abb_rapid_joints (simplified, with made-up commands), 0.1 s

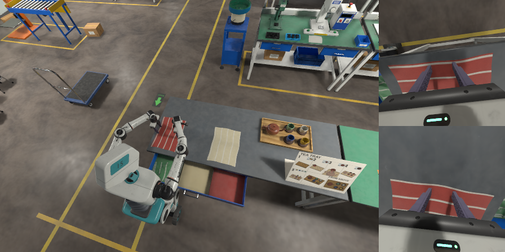R joints 91 4 -99 36 -80 84 -60, 625 -92 828, 0 5 -100, -100 -3 0, 67. L joints 94 11 -106 45 -74 81 -56, 620 125 829, 0 -5 -100, 100 4 0, 67. Torso joints 281. Base. Camera -67 -536 2284, 47 22 -85, 30 -95 -8
T_ROB_R: MoveAbsJ [91.0,4.4,-99.2,36.4,-79.5,83.9,-60.5], v10, fine, tool0;
T_ROB_R: g_MoveTo 66.5;
T_ROB_L: MoveAbsJ [94.3,10.9,-106.2,45.0,-73.6,80.6,-55.7], v10, fine, tool0;
T_ROB_L: g_MoveTo 66.6;
Set_torso [281.4];
Set_base [0.0,0.0,0.0];

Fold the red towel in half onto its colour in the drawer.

T_ROB_R: MoveAbsJ [90.5,4.2,-99.3,35.9,-79.6,83.6,-60.9], v40, fine, tool0;
T_ROB_L: MoveAbsJ [93.9,10.8,-106.3,44.7,-73.8,80.2,-55.8], v40, fine, tool0;
Set_base [-0.3,0.0,0.0];
